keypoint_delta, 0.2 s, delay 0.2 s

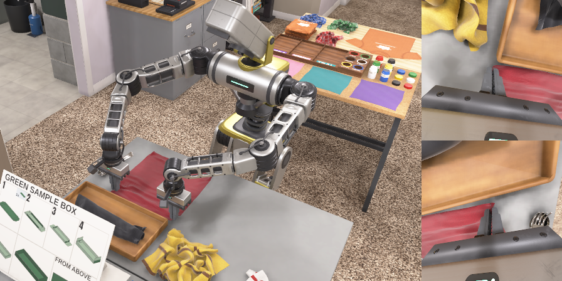R -301 1113 1194, 0 100 0, -86 0 51, 4. L -74 1112 1058, 1 100 0, -86 0 52, 2. Base. Camera 1952, 3 59 80, 100 -5 0

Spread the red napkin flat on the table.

R500500500504500498496500503 L500500500495499503503499499 B500500500
